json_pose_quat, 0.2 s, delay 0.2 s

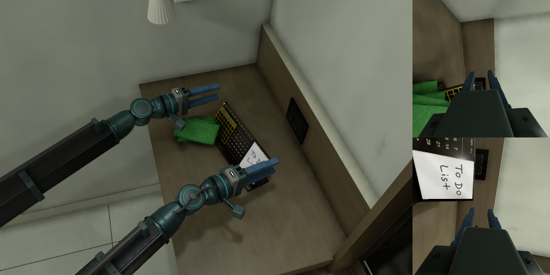R 829 -434 919, 84 -52 -12, 10 -6 99, 31. L 990 -175 919, 83 -54 -12, 11 -6 99, 31. Camera 310 -543 1706, 52 31 -80, 50 -86 0
{"right": {"position": [0.829, -0.434, 0.919], "rotation": [0.581, 0.653, 0.365, 0.321], "gripper": 0.031}, "left": {"position": [0.990, -0.175, 0.919], "rotation": [0.584, 0.655, 0.362, 0.314], "gripper": 0.031}}

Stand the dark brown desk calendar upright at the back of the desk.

{"right": {"position": [0.837, -0.441, 0.866], "rotation": [0.503, 0.715, 0.399, 0.277]}, "left": {"position": [0.995, -0.185, 0.866], "rotation": [0.505, 0.716, 0.398, 0.273]}}
